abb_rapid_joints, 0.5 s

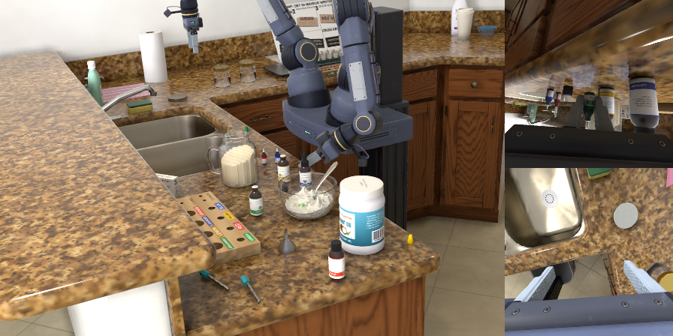R joints -7 21 -66 75 8 79 -46, 357 -549 240, 0 0 -100, -17 -99 0, 110. L joints 34 30 -35 118 71 67 18, 355 374 42, 62 -54 -58, 65 76 -1, 16. Torso joints 584. Base. Camera 1149 1941 732, -35 -86 -37, -91 40 -7
T_ROB_R: MoveAbsJ [-6.8,21.4,-66.4,74.9,8.1,79.1,-45.7], vmax, fine, tool0;
T_ROB_R: g_MoveTo 110.0;
T_ROB_L: MoveAbsJ [33.7,29.9,-34.5,118.1,70.6,66.8,18.3], vmax, fine, tool0;
T_ROB_L: g_MoveTo 15.7;
Set_torso [584.4];
Set_base [0.0,0.0,0.0];

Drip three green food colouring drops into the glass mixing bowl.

T_ROB_L: MoveAbsJ [35.2,32.2,-34.0,118.0,71.9,66.9,15.8], vmax, fine, tool0;
T_ROB_L: g_MoveTo 12.6;
Set_base [0.0,-0.2,0.0];
